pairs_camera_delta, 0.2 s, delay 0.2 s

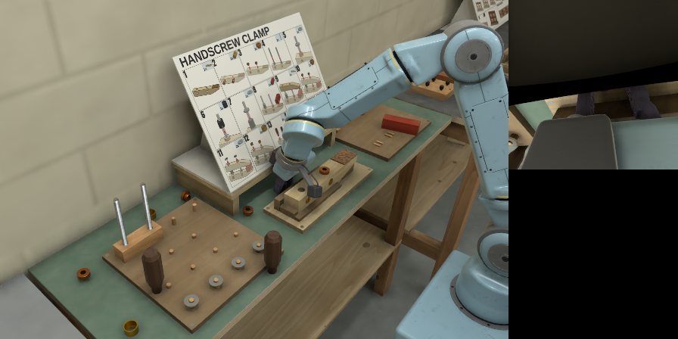R 59 41 1076, -23 67 70, 66 -42 62, 35. Base. Camera 665, 0 -82 -57

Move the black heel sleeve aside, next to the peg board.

position x=+0 y=+0 z=+1 grip=-35 | base forward=+0 left=+0 turn_left=+0.0
